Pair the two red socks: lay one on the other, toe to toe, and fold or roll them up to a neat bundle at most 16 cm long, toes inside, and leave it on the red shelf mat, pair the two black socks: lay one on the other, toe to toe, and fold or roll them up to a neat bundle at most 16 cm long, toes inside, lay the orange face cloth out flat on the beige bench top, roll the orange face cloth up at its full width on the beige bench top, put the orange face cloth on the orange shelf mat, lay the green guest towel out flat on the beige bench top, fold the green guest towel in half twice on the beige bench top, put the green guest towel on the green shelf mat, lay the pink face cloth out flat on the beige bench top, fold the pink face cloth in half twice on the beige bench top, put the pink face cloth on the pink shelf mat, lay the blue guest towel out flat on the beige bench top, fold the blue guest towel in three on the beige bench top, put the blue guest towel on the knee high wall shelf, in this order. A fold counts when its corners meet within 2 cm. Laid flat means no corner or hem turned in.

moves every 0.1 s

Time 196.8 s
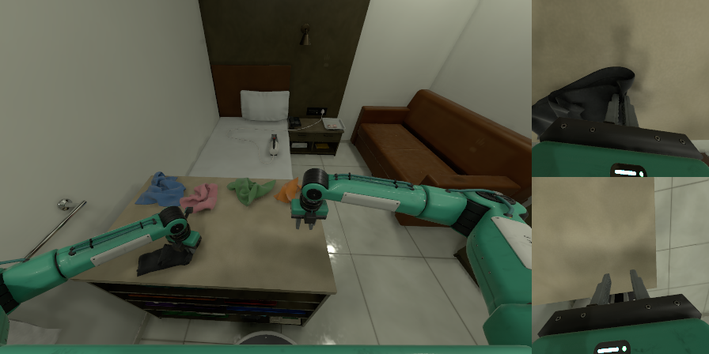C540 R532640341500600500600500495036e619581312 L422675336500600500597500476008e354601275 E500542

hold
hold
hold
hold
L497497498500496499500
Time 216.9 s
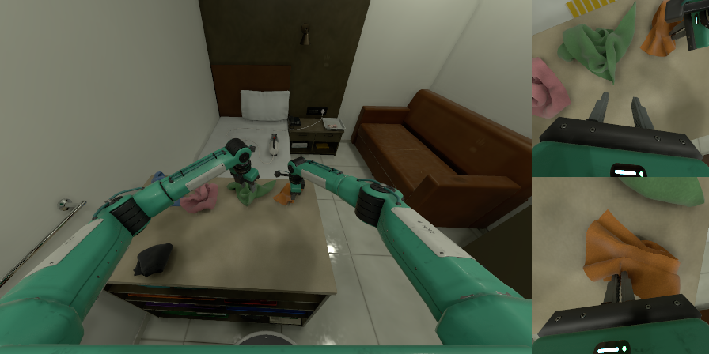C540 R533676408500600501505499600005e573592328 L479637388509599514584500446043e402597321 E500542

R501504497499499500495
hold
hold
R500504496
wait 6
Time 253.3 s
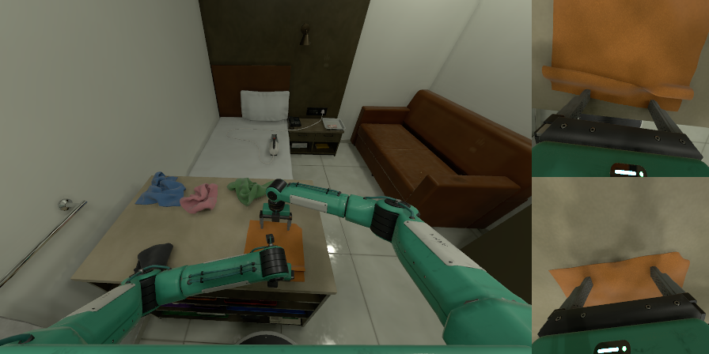C540 R508677363499599486600500492108e584601322 L503676312502598517600500492108e412638290 E500542

R501502508
hold
hold
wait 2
R501502502
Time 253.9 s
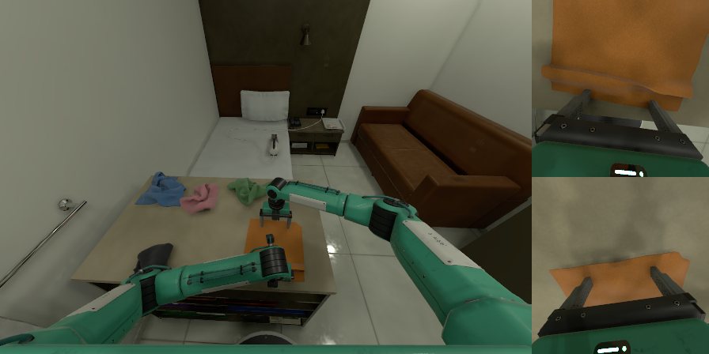C540 R508676365499599486600500492108e583600322 L503676312502598517600500492108e412638289 E500542

R501502504
R501503506
R502503506
R502503505
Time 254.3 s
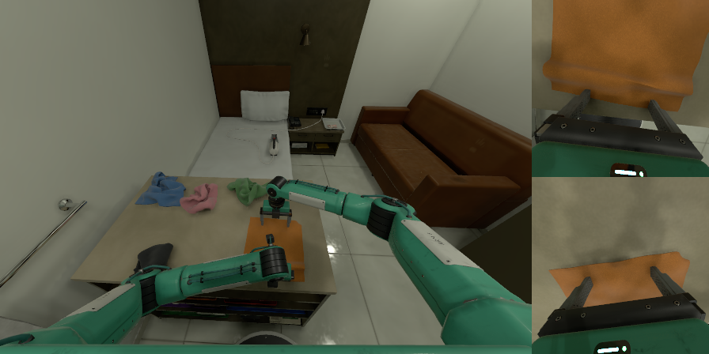C540 R508677368499599486600500492108e582600323 L503676312502598517600500492108e412638290 E500542

R501502505
R501502506
R501503506
hold
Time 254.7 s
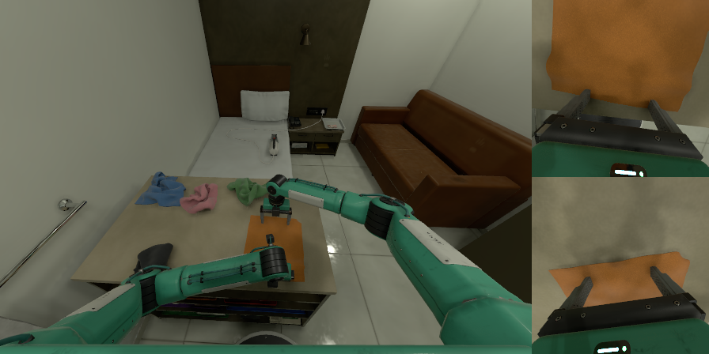C540 R508676370499599486600500492108e581600323 L503676312502598517600500492108e412638289 E500542

hold
hold
hold
L498492500e499496506
L497483500e500494508
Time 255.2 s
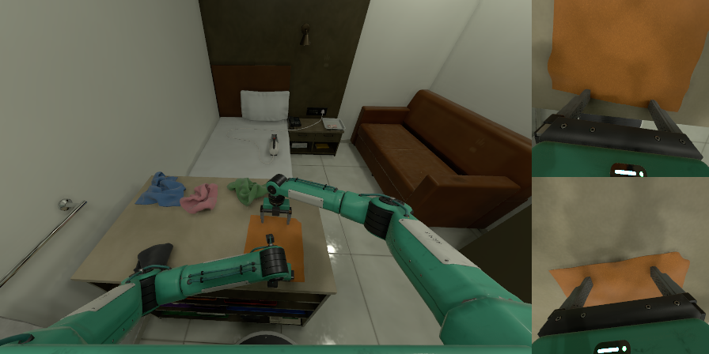C540 R508676371499599486600500492108e580600323 L503675312502599517600500492108e412638290 E500542

L497477500e501494508
R502503499 L495476500499501500484
R507503500500501500500 L485476507498506500500
R513503500500503500500 L474477512497511501469
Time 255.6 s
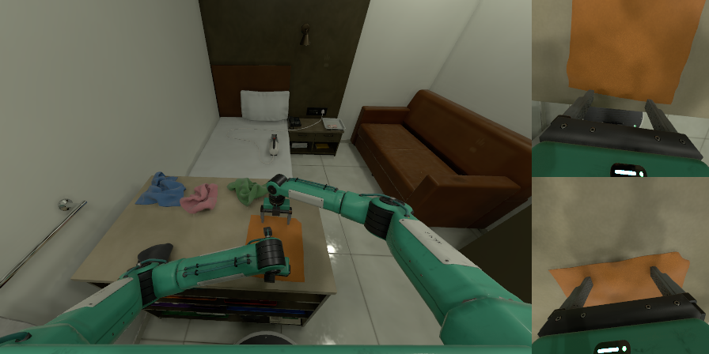C540 R509677371499599486600500491108e581600323 L500666313502599516599500488092e410635293 E500542

R516503500500504500500 L468477515496513501500
R516503499500504500500 L467477515496514501484
R516503499500504500500 L467477516497514501500e465468517
R516503499500504500500 L470478515497513501500e466462519
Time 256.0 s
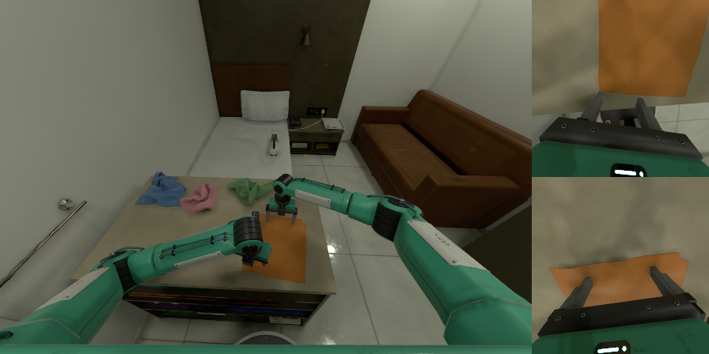C540 R515676371498599486599500486108e587600321 L486656320504599510595500468060e396624299 E500542

R511503499 L481486510497508501500e480475512
hold
L500499499
L501499499
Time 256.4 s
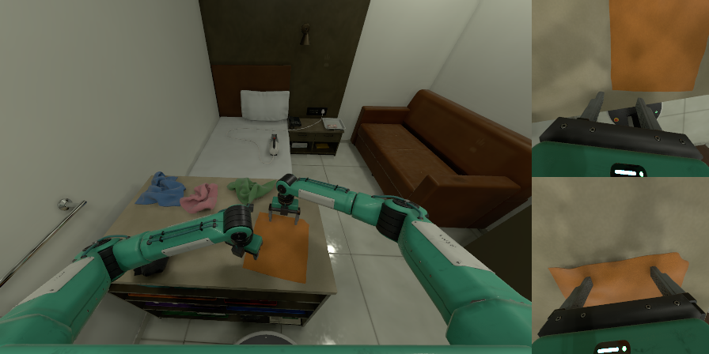C540 R517676371498599486599500484108e589600321 L481652323503600507592500461060e390618302 E500542

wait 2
L501500499
hold
L501500500
hold
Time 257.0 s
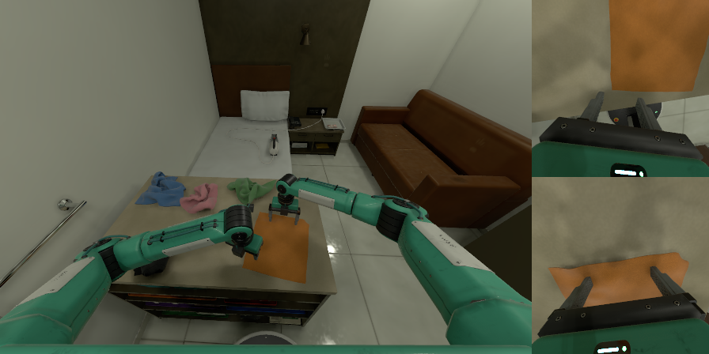C540 R518676371498599486599500484108e589600321 L481652323503600507592500461060e391618302 E500542

hold
hold
R509503499500502500500
R516503499500504500500e509498497
R519503499500505500500e511498497 L501500499
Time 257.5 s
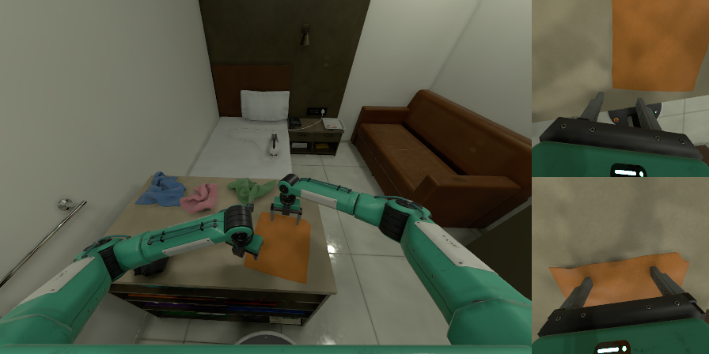C540 R520677371497599487598500481108e591599320 L481652323503600507592500461060e391618302 E500542

R520503499499505500500
R520503499499504500500
R520503500500504500500
R519503500500504500500
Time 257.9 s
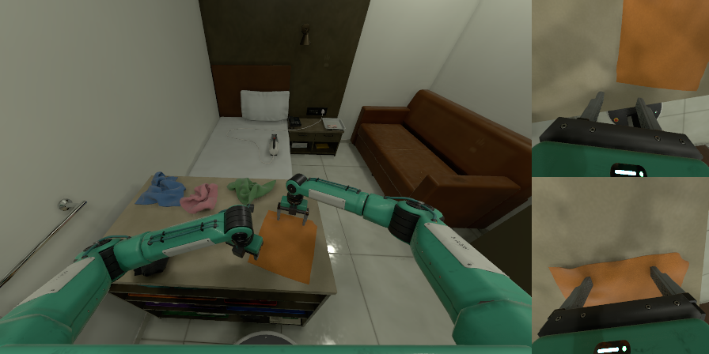C540 R528677372496599487597500475108e596599318 L481653323503600507592500461060e391618301 E500542

R519503500500505500500
R519503500500505500500
R519503500500504500500
R519503500500504500500
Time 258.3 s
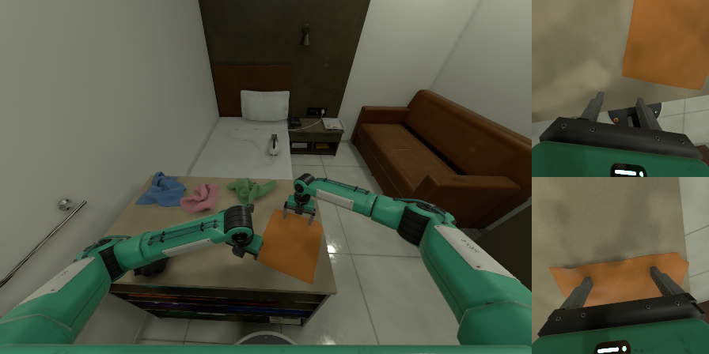C540 R535677373496599487595500468108e601599316 L481653323503600507592500461060e391618302 E500542

R519503500499504500500
R520503500499505500500
R518503500500505500500
R512503499
